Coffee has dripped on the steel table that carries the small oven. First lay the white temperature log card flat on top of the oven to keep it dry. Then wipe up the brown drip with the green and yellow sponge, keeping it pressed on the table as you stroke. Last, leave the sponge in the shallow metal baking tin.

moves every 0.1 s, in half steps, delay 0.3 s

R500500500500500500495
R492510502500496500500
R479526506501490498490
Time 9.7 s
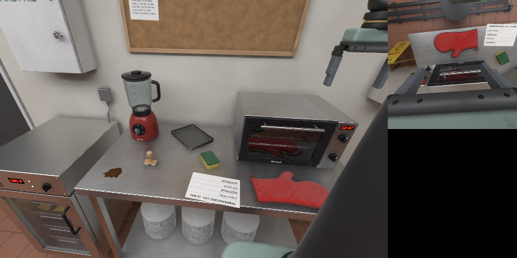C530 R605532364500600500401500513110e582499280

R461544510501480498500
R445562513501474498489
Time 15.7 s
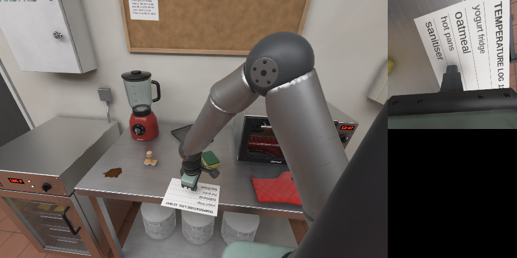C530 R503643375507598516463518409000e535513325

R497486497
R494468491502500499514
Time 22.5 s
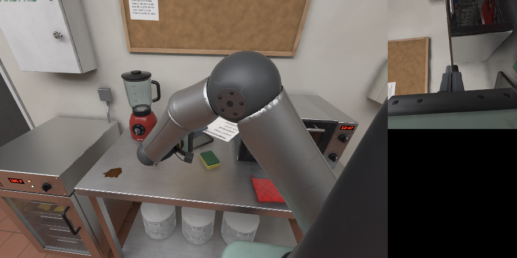C530 R515580396577500564500600500000e519518313

R562480576499526498500
R563490574500524500500
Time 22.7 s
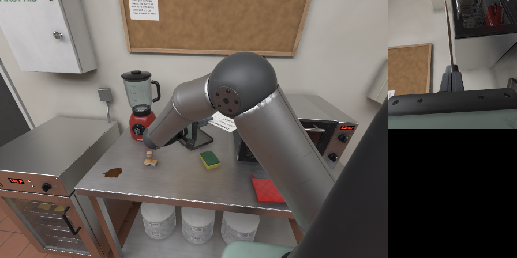C530 R521575404583500555500600500000e520519317

R567496573502524499500
R568500575502524499500
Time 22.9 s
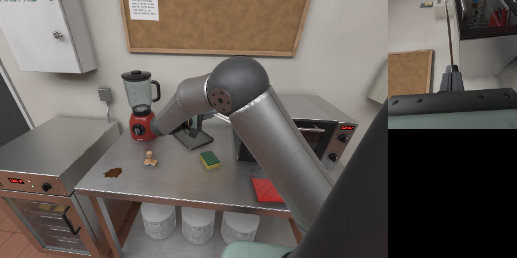C530 R528572413589500546500600500000e520521323

R568502575500522500500
R567502571500522500500
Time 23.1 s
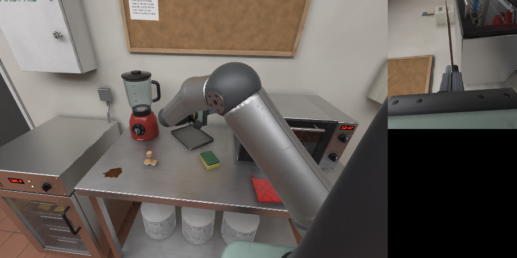C530 R535571421593500537500600500000e519524330

R561504566500522500500
R544520548500514500500
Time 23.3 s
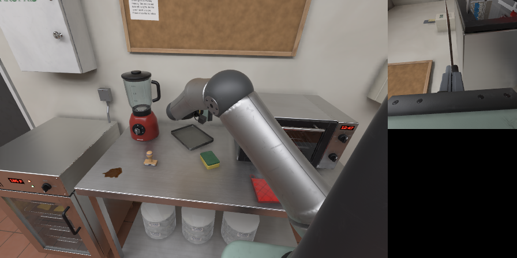C530 R543571430596500528500600500000e520529338

R523532525500506500500
R506528507
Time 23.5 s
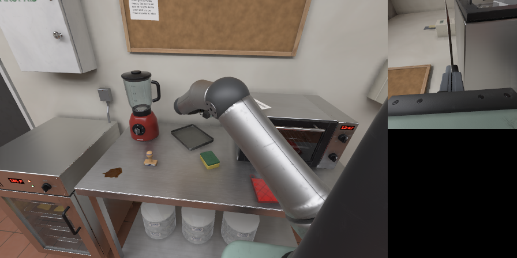C530 R550572437598500519500600500000e521535346

R501522502500500500500
hold
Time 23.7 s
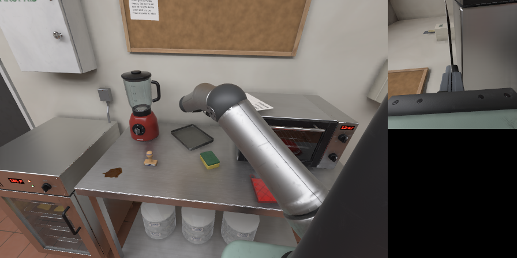C530 R554574442599500515500600500000e522540352

hold
R500500500
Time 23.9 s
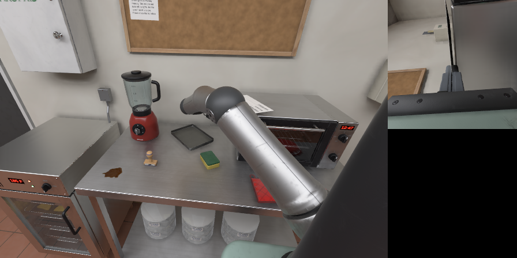C530 R555577442599500514500600500000e522543354

hold
R500500500500500500514
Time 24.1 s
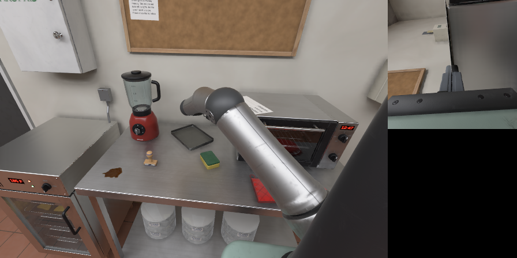C530 R555578442599500514500600500000e522543355

hold
R498500501
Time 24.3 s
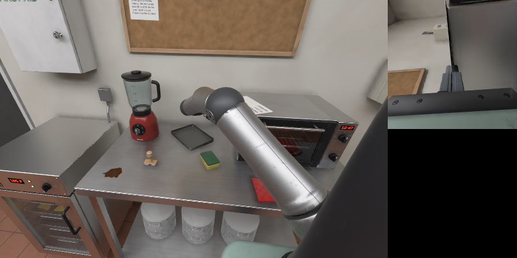C530 R555578442599500514500600500000e522543355

hold
R496500499
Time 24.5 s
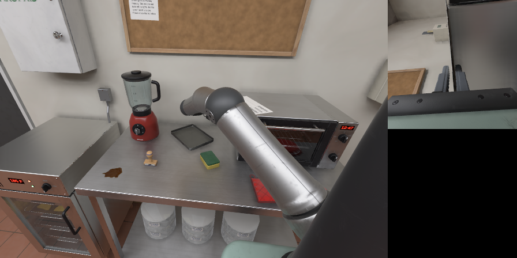C530 R555578442599500514500600500014e522543355

R481500497
R463500493
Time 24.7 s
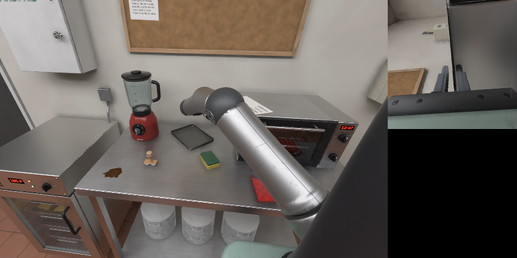C530 R554578442599500514500600500014e522543355

R450496493500500506505
R451488495498500515496
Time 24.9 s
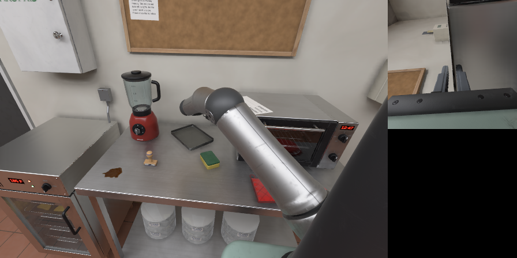C530 R554578442599500514500600500014e521543355

R474482497496500524500
R498478499496500530497
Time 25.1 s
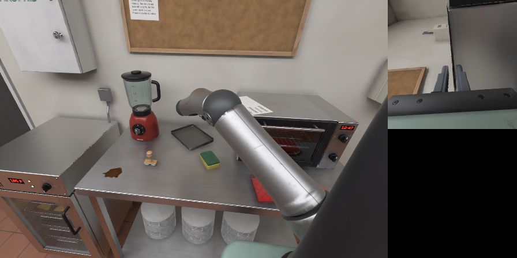C530 R549578441599501514499600500014e520544354

R511474501495500535500
R513476503495500535495
